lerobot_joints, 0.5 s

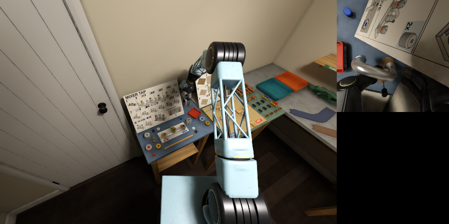R joints 0 57 3 79 19 43 -63, 867 102 76, 4 27 -96, 62 75 24, 45, tips 0 -36 175, 30 32 178, 0 33 178, -30 33 178. Torso joints 580. Base. Camera 17 204 906, 64 1 -77, 1 -100 0
{"j1.pos": 0.0, "j2.pos": 56.7, "j3.pos": 3.1, "j4.pos": 78.6, "j5.pos": 19.3, "j6.pos": 43.5, "j7.pos": -63.4, "grip.pos": 30, "thumb_x.pos": 0.0, "thumb_y.pos": -36.1, "thumb_z.pos": 175.0, "index_x.pos": 30.3, "index_y.pos": 32.5, "index_z.pos": 177.9, "middle_x.pos": 0.0, "middle_y.pos": 32.5, "middle_z.pos": 177.9, "ring_x.pos": -30.3, "ring_y.pos": 32.8, "ring_z.pos": 177.6, "t1.pos": 579.8, "forward.pos": 0.0, "left.pos": 0.0, "turn_left.pos": 0.0}

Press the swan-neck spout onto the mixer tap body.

{"j1.pos": 0.1, "j2.pos": 57.5, "j3.pos": 3.3, "j4.pos": 78.5, "j5.pos": 19.3, "j6.pos": 42.7, "j7.pos": -63.7, "grip.pos": 30, "thumb_x.pos": 0.0, "thumb_y.pos": -36.7, "thumb_z.pos": 176.4, "index_x.pos": 30.3, "index_y.pos": 33.5, "index_z.pos": 178.0, "middle_x.pos": 0.0, "middle_y.pos": 33.6, "middle_z.pos": 177.9, "ring_x.pos": -30.3, "ring_y.pos": 34.2, "ring_z.pos": 178.7, "t1.pos": 579.6, "forward.pos": 0.0, "left.pos": 0.0, "turn_left.pos": 0.0}
